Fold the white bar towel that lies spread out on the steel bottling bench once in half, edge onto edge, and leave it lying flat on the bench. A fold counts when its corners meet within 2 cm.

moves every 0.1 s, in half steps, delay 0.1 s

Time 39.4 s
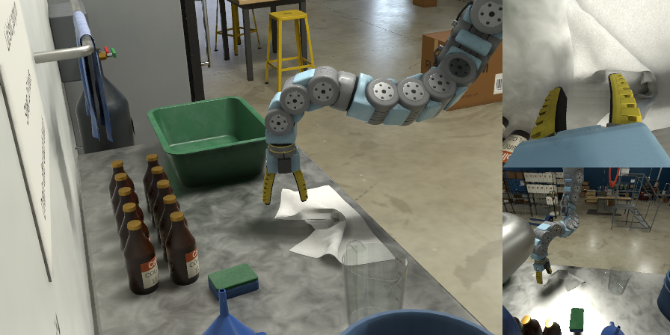C525 R510688600501600500600499505061e566623592

R500536492500504500500
R500534494
R501530496
R499522498499500502500
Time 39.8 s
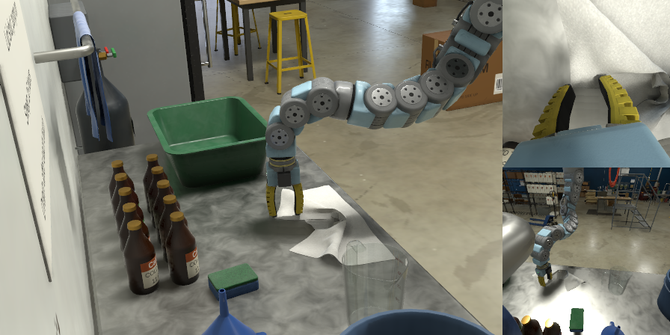C525 R510696599501600500600499503045e566626594

R498512501
R500506500
hold
R502506501
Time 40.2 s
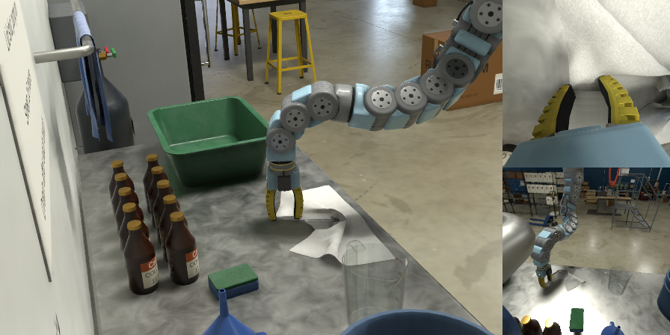C525 R510697599500600500600500503045e566627594

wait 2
R508506500
R517506501
R526506503500500500490
R530506502500500500490
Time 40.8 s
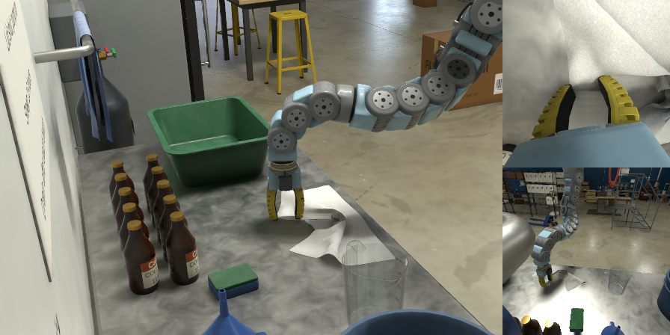C525 R512697599500600500600500503043e569628592

R525506499502500499490
R513506501502500499490
R506506498499498498490
R502504499500500500490
